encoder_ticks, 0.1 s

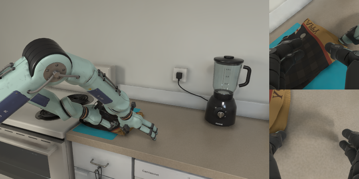R joints 30 35 6 92 -55 13 103, 734 -542 31, 61 -14 -78, -8 -99 12, 130, tips 0 -77 177, 15 75 178, -15 75 178. L joints -48 77 -5 62 85 -32 4, 744 -379 71, 82 -33 -47, -51 -79 -34, 49, tips 0 37 176, 15 -35 178, -15 -36 178. Torso joints 486. Camera -138 -862 569, 88 35 -32, 38 -93 1
2390,2443,2117,3094,1417,2194,3221,130,0,-77,177,15,75,178,-15,75,178,1497,2924,1990,2749,3018,1688,2096,49,0,37,176,15,-35,178,-15,-36,178,486

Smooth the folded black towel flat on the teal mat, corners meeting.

2379,2445,2104,3094,1411,2193,3229,131,0,-77,176,15,75,178,-15,76,178,1503,2972,2007,2667,3075,1679,2023,49,0,36,176,15,-35,178,-15,-35,178,486
